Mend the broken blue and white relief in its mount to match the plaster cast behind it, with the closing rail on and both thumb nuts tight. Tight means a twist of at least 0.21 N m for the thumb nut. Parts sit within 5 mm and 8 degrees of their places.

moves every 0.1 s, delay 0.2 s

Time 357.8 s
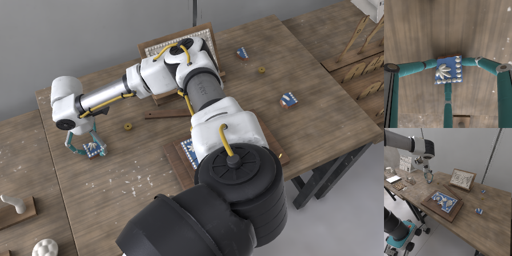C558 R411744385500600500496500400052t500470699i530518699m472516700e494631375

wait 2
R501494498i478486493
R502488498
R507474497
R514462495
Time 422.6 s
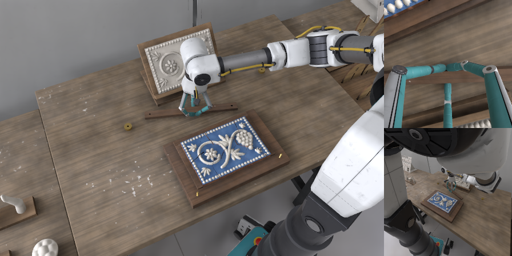C558 R496745424500600499409500541023t500488696i507499694m470517701e587660421

Rt500478502i520515504m491506499
Rt500478502i521516504m490506499
Rt500487501i514511502m495503499
Rm500501500
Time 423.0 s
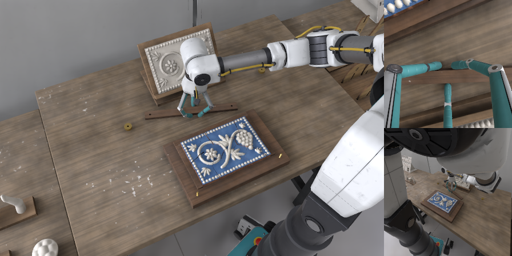C558 R496745424500600499409500541046t500474698i519508697m465520700e587660421

Rt500498501i503502501m503499500
Rm504498500
Ri501501500m504497500
Rm504497500
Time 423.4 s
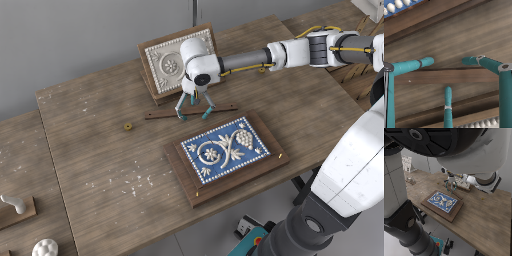C558 R496745424500600499409500541069t500461699i533519699m461523699e587660421

hold
hold
R499499502500498500500
R498499505500496500500
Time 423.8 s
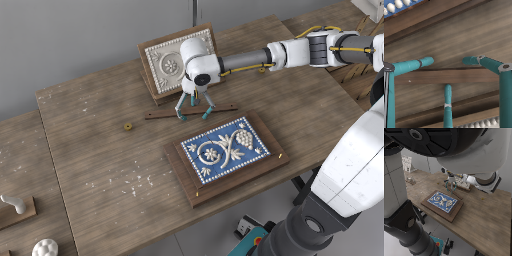C558 R496745424500600499409500541066t500461700i534520699m465520699e587660421

R498499505501496500500
hold
hold
R500498499500499500500
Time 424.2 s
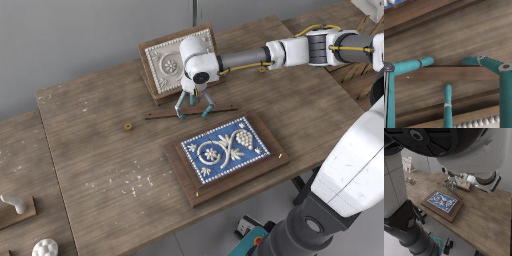C558 R495745426500600500407500538066t500461700i534520699m466520699e586660421

Rt500503500i498499500m502499500
Rt500509500i493496500m507496500
Rt500512500i490494500m510494500
Rt500512500i490494500m510494500
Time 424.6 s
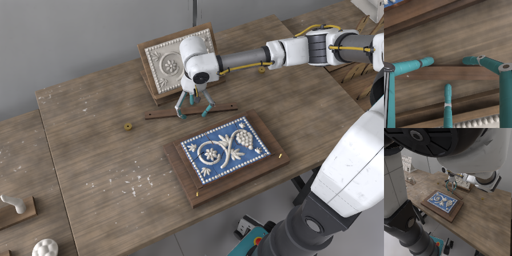C558 R495745426500600500407500536064t500462700i533519699m467519699e586660421

Rt500506500i496498500m504498500
Rt500501500i496498500m504498500
Rt500504499i495497499m506497499
Rt500511497i487493497m514492496
Rt500516495i483491494m519489493
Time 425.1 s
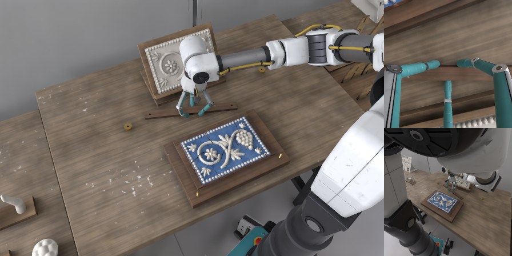C558 R495745426500600500407500537041t500474700i523513699m476514700e586659421

Ri486494495m520488493
R500499498t500510497i491500498m518487494
Rt500506499i497506501m515487495
Rt500505500i497508502m513487496
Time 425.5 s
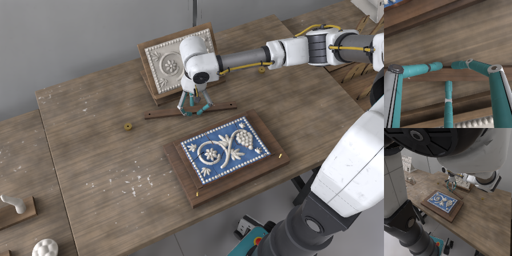C558 R495745426500600500407500537028t500481697i514505696m477515700e586660421

Rt500503500i498508501m511488496
Rt500501500i499507501m509490497
Rt499500500i500506500m508491497
Rt500499500i501505500m507493498
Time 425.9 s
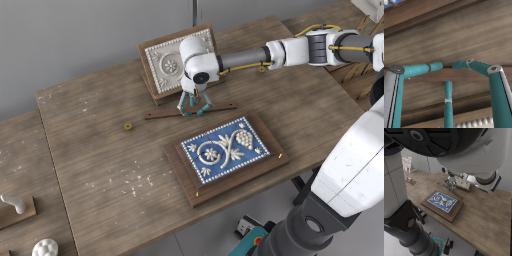C558 R495745426500600500407500537030t500481698i516507698m476515700e586660421

Ri501504500m506494498
Rt500499501i501503501m505496499
R500498499t500503500i496501500m512492497
R500496499t500507498i490498498m517489495
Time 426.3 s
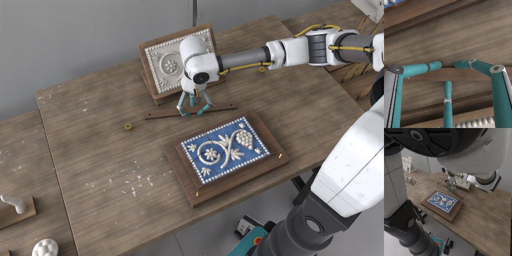C558 R495745426500600500407500536035t500479699i520511698m475514700e586660421

R500493499t500506498i491499498m513492497
R500491499t500503499i494501499m510494498
R500490498t500501500i497503500m508495498
R501490498t500499500i499503500m507495498
R500492498i500502500m507496498
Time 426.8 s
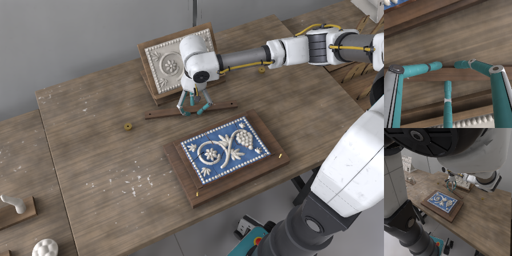C558 R495743426500600500407500537033t500480699i518510699m475514700e586659422

R500495499i501502500m506497498
hold
Rt500502500i496500499m510495497
Rt500505499i491498498m515491496
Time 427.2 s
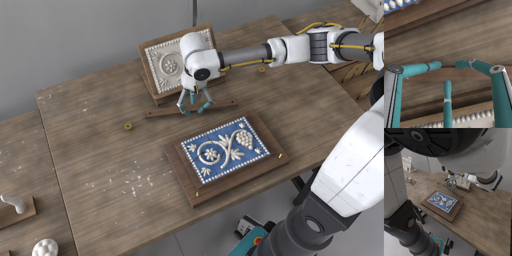C558 R495741426500600500407500537036t500478699i520511699m475514700e587659422

Rt500508498i488496497m518490495
R500502498t500506498i490498497m514492496
R500505498t500503499i494502498m511494497
R500508498t500501500i497504500m508494498
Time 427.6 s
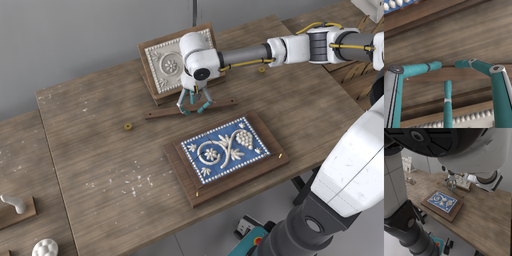C558 R495741426500600500407500537033t500479699i519510699m476514700e587659422

R500507499t500500501i499504500m507495498
R500505499t500499500i500504500m506495498
R500503499i500503500m505497499
R500501499i499500500m502499499
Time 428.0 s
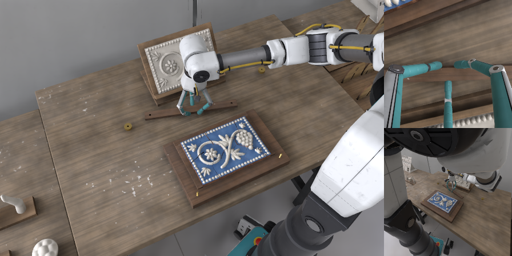C558 R495743426500600500407500536034t500479699i519510698m476514700e586659422

R500500499i499499500m500501500
Rt500499500i500499500m499501500
Ri501501500m499501500
Rt500498500i502502500m498501500
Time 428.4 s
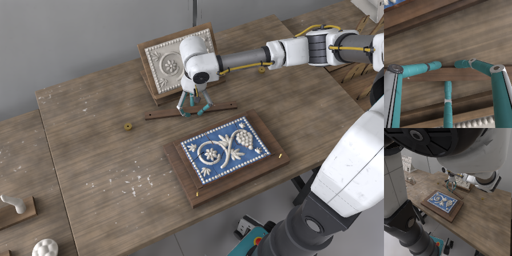C558 R495744426500600500407500536037t500478699i520510698m474515700e586660421

Rt500493500i505504500m496503500
Rt500487501i510507501m491505500
Rt500486501i512507501m491505500
Ri509506501m495502500
Rm500500499
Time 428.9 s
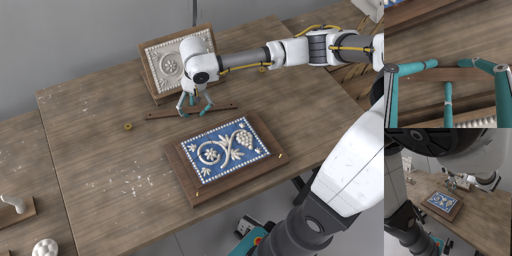C558 R495744426500600500407500537055t500467699i527515699m468519700e586660421

hold
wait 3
R500495499
R500491499
R500487499
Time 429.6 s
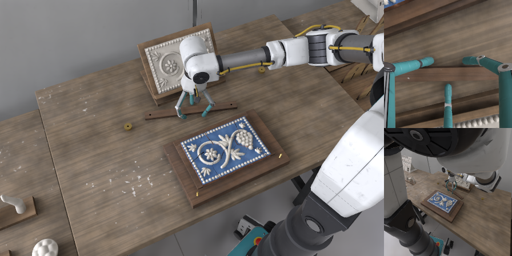C558 R495744426500600500407500536065t500461700i534519700m466520699e586660421

R500486499500499500500
R500487498500492500500
R500488498500485500500
R499492498500479500500
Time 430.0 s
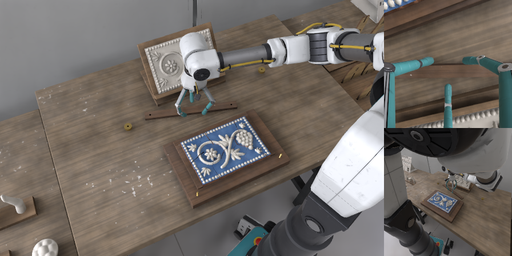C558 R495741426500600500407500536065t500461700i534519700m466520699e587659422

R499495499500477500500
R499497499500477500500
R500498499500477500500
R500497499500476500500
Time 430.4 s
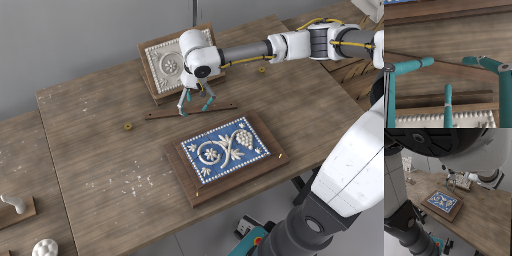C558 R495738426500600499401500513065t500461700i534519700m466520699e587656424

R500497499500476500500
R500498498500476500500e499490507
R499498499500477500500
R499498499500477500500
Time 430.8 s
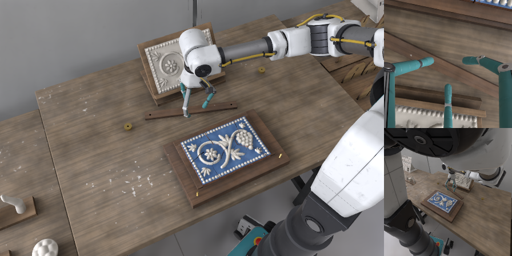C558 R495738426500600499401500484065t500461700i534519700m466520699e587654426

R499499499500477500500
R499499499500477500500
R499498499500477500500
R500498499500477500500
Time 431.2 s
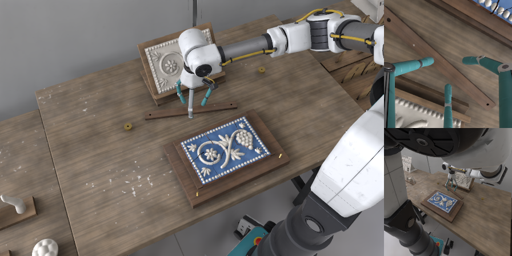C558 R495738426500600499409500457065t500461700i534519700m466520699e586651428

R500499498500476500500
R500499498500476500500
R499498498500477500500
R499498499500477500500
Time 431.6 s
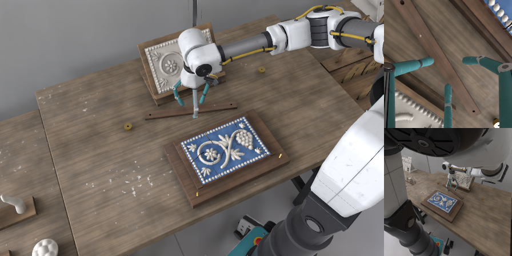C558 R495738426500600499425500434065t500461700i534519700m466520699e585649429

R499499499500477500500
R499499499500477500500
R499499499500477500500
R499500499500477500500
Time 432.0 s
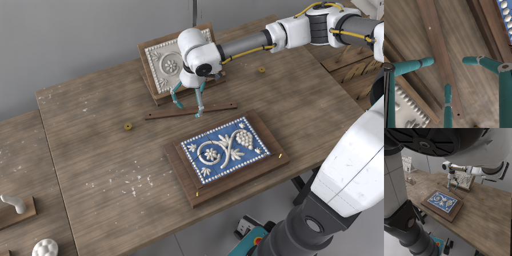C558 R495738426500600499446500416065t500461700i534519700m466520699e585647430

R500500499500476500500
R500500499500476500500
R500500499500476500500
R499500499500477500500e498492504
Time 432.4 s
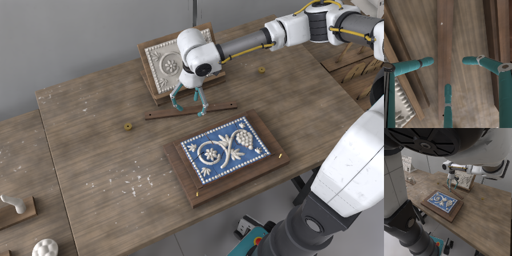C558 R494738426501600499472499404065t500461700i534519700m466520699e584645431

R499500499500477500500
R499500499501477500500
R499499499501478500500
R499499499500485500500
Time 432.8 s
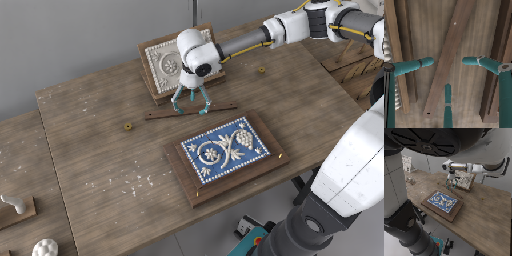C558 R494738426501600499500499400065t500461700i534519700m466520699e583643432

R500499498500492500500
R500499499
hold
hold
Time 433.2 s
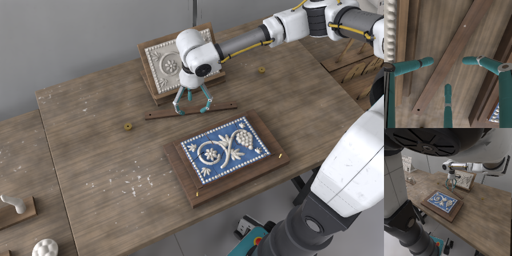C558 R494739426501600500517500401065t500461700i534519700m466520699e582642432

R499503499
R498507500
R498510499
R499511498
R500510498
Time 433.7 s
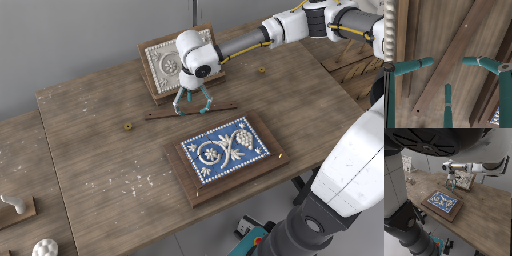C558 R494740427501600500517500401065t500461700i534519700m466520699e582642432

R500508499
R500505499
R500503499
hold
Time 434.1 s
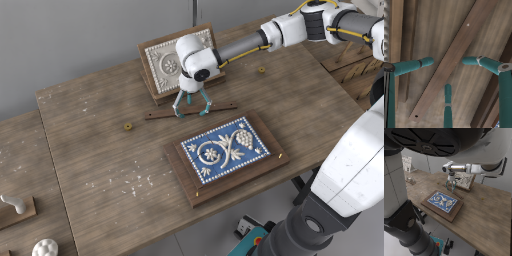C558 R494744426501600500517500401065t500461700i534519700m466520699e581644431

hold
hold
Rt500506500i495497500m504497501
Rt500512500i490494500m509495501
Rt500513500i489494500m510494500
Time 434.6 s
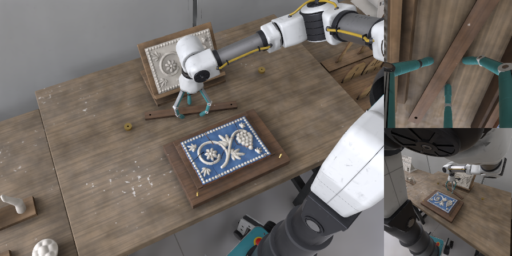C558 R494745426501600500517500401065t500461700i534519700m466520699e581645431

R500499498t500511500i489494500m511494500
Ri495497500m505497500
Rt500501500i501500500m505497500
Rt500508498i493494498m506495498
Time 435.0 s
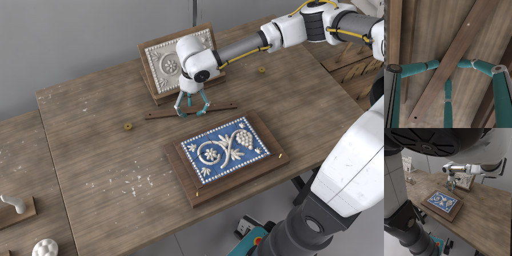C558 R494745426501600500517500401039t500474700i522514700m477514700e581645431

Rt500519494i480487493m519487493
Rt500529489i468480486m529481487
Rt500532488i472479486m527479487
Rt500526491i483482491m517483491
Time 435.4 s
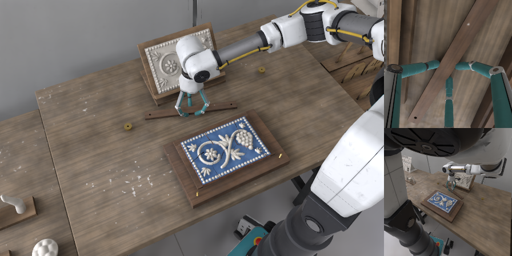C558 R494745426501600500517500401028t500475700i513513698m486513698e581645431

Rt500521493i496485496m506486496
Rt500518495i500486498m501488498
Rt500516496i503488500m498489499
Rt500516496i504488500m497489500
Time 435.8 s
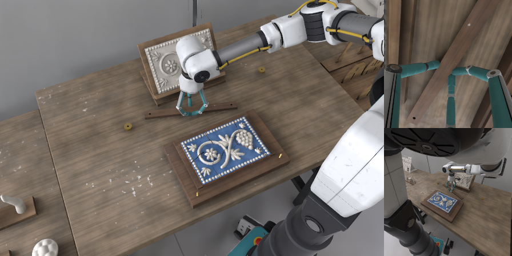C558 R494745426501600500517500401021t500475699i505512695m494512696e581645431

Rt500516496m496489500
Rt500515496i505489500m496490500
Rt500513496i507490500m493491500
R501497499t500513497i508491501m492492501
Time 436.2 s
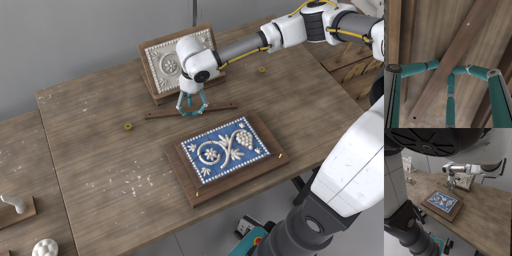C558 R494745426501600500517500401022t500474700i506512696m493512696e581645431

R501496499500500501500t500513497
R501493499t500518495i493491496m507491496
R500492499t500525492i481486491m519486491
R499490499t500526492i481485491m519485491
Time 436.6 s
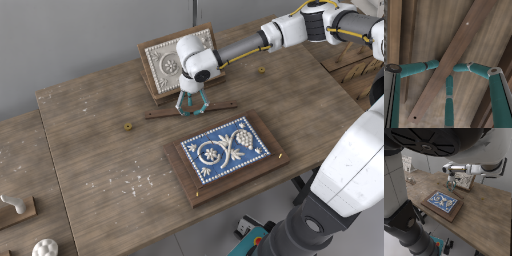C558 R494744426500600500517500401027t500473700i512511698m487511698e581644431

R499490499t500528491i483483491m517484491
Rt500526492i491484494m510484494
Rt500524493i495485496m507485496
Rt500522494i497485497m504486497
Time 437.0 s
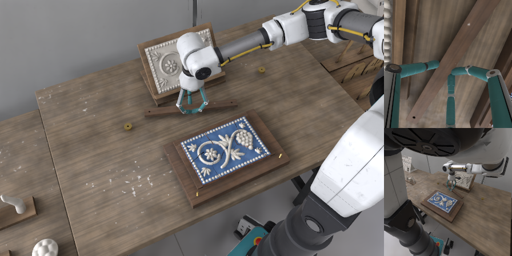C558 R494741426500600500517500401021t500475699i504511695m494511695e582643432

R500498499t500521494i499486497m503486497
Rt500520495i500486498m501487498
Rt500519495i502487498m499487498
Rm498487498
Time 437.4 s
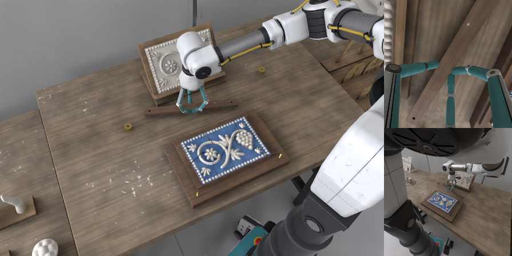C558 R494741427500600500517500401021t500474699i505511696m494511696e582643432

Rt500518495i503488499m497488499
R500498498i503488499
R500495498t500520495i502487499m499487499
R500490498t500520494i501486498m500487498
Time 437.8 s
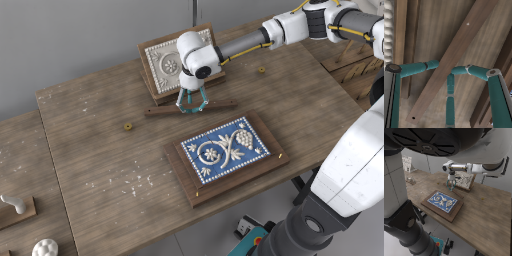C558 R494741427500600500517500401021t500473700i506511696m493511696e582643432

R501484498
R501479498i503487499m497487499
R502478495t500519495i497491497m503492497
R504479491500499499500
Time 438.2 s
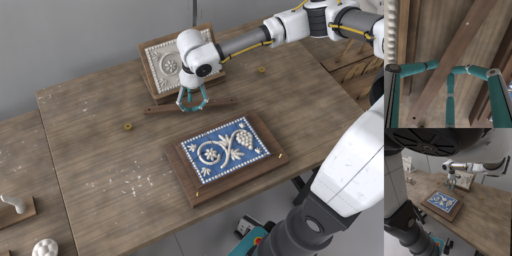C558 R494738426500600500517500401021t500473700i506510696m493510696e583642432

R507480486501499499500
R508481484
R509482482501498500500t500520494i495489497m505490497
R510484480t500521494m505489497
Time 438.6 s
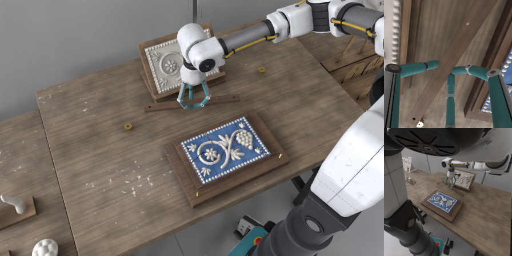C558 R495731424500600500518500402021t500474700i505511695m494511695e584640434

R512487476501497500500i494489497m506489497e509495504
R515491472501497500500t500521494i494488496
R518495468501496499500
R519498465501495499500t500520495i495489497m505489497
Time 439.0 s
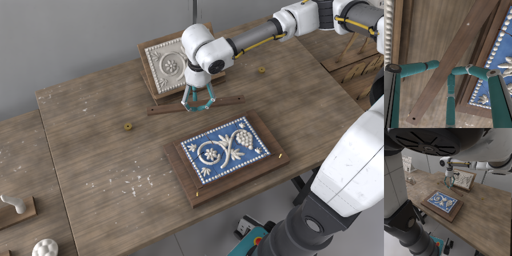C558 R499726417500600502520502402021t500474699i505511695m494511696e587638435

R520500463501494499500
R521500462501495500500t500519495i497489497m504490497
R522499462501495500500t500518495i498490498m503490498
R522498462501495500500t500517495i499490498m502491498
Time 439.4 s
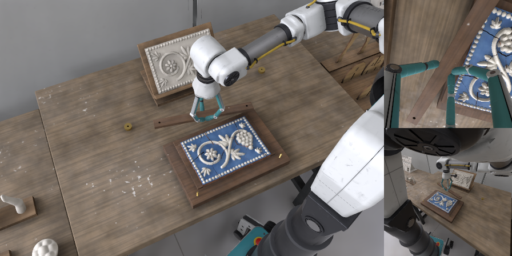C558 R506726406500600503526503404021t500474699i505512695m494512696e590639435

R522499462501495500500t500516496i499491499m501491499
R520498462501495500500i500491499
R521499461501495500500
R521500461501495500500t500515496m501492498
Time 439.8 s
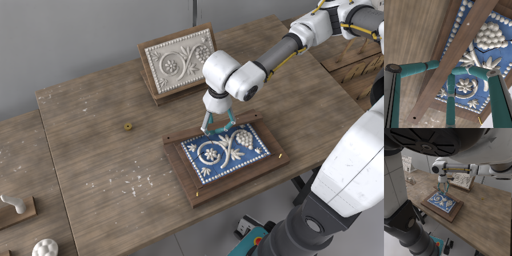C558 R514726393500600504532504405022t500474699i505512696m494512696e593642435

R521500461501494500500i501492499m500492499
R521500462501494499500t500514497m499493499
R521499462501495499500
R521499462501495500500i500491499m500492499
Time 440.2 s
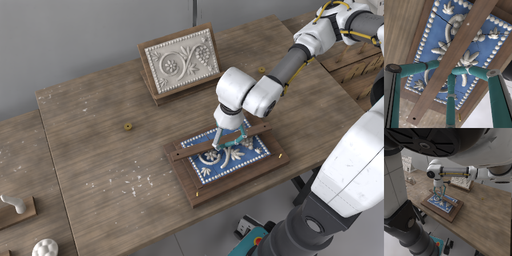C558 R521726381499600506538506408022t500474699i506512696m494512696e594646433

R520500464500496500500i501492499
R518502468500496500500i502492499m499493499
R515503473t500513497i503493500m498494500
R512505476500498500500t500512497m497494500
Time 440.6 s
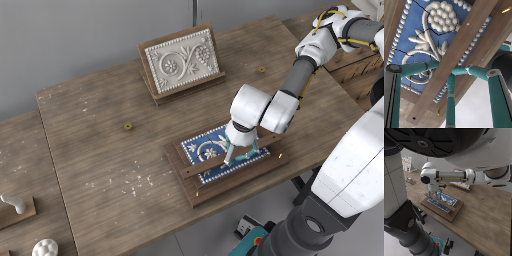C558 R529726368499600506543506410022t500474700i506512696m493512696e592651430

R510505479i504494500m496494500
R509505482500499500500
R508504486i503493500m498494500
R505503490t500516496i498491498m502491498
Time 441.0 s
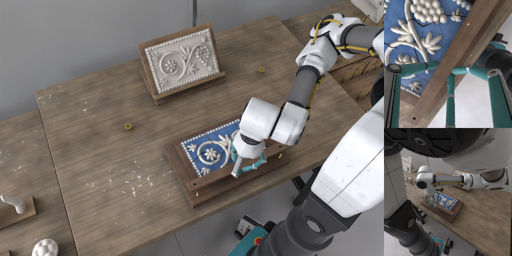C558 R533728361499600506545506411023t500474700i507512696m492512696e592655426

Rt500519494i493488496m506489496
hold
Rt500518495i495489497m505490497
Rt500519495i494488497m506489497
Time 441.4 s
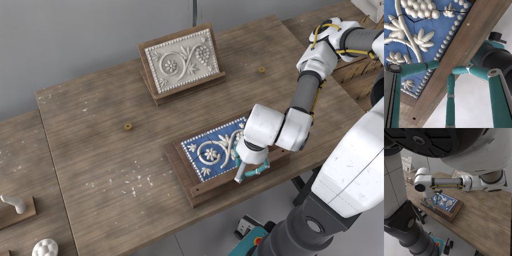C558 R535729358499600506545506411023t500475699i507512696m493512696e591657425

Rt500521494i493487496m507488496
Rt500520494
R500500499501500500500t500519495i494488497m505489497
R500501499i495488497
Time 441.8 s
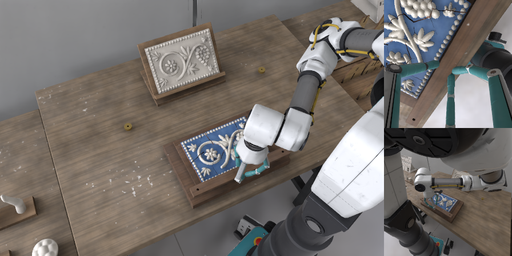C558 R535729358499600506545506411022t500475699i506512696m493512696e591657425

R500502499502499499500t500518495m504489497
R500503499i497489497m504490498
R500503500t500517495m503490498
R500502500m502490498
Ri498489498
